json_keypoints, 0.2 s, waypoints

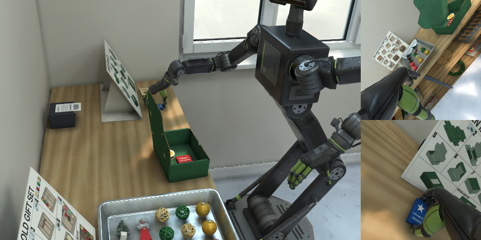R 506 -362 816, 0 -1 -100, 99 -13 0, 65, tips 15 7 124, 21 87 125, 4 87 125, -13 84 122, -27 83 109. L 175 540 993, 4 17 -98, -98 21 0, 96, tips 15 12 123, 21 -106 124, 4 -106 125, -13 -107 121, -28 -104 102. Base. Camera 802 1416 1791, -20 -84 -51, -98 22 2
{"right": {"points": [505.5, -361.2, 936.1, 463.4, -356.8, 816.1, 547.6, -367.6, 816.2], "thumb": [15.2, 6.9, 124.4], "index": [20.9, 86.5, 125.2], "middle": [3.9, 86.9, 125.0], "ring": [-12.9, 84.1, 121.9], "little": [-27.4, 83.3, 109.3]}, "left": {"points": [170.3, 519.6, 1110.9, 117.9, 553.0, 993.0, 231.2, 528.0, 992.7], "thumb": [15.0, 11.9, 123.1], "index": [20.8, -105.5, 124.3], "middle": [3.8, -106.1, 125.4], "ring": [-12.9, -106.6, 121.4], "little": [-27.9, -104.0, 102.4]}, "base": [0.0, 0.0, 0.000]}

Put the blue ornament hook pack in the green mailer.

{"right": {"points": [500.9, -358.5, 955.7, 466.1, -355.0, 835.6, 535.8, -364.0, 835.8], "thumb": [16.3, 27.0, 123.2], "index": [20.2, 75.0, 124.5], "middle": [4.0, 79.3, 124.1], "ring": [-12.7, 82.5, 121.8], "little": [-27.5, 83.6, 109.3]}, "left": {"points": [170.4, 519.6, 1111.0, 118.2, 552.9, 993.0, 231.1, 528.0, 992.7], "thumb": [14.8, 12.0, 123.3], "index": [20.7, -105.4, 124.3], "middle": [3.8, -106.3, 125.4], "ring": [-12.8, -105.9, 121.4], "little": [-28.0, -104.7, 102.3]}}
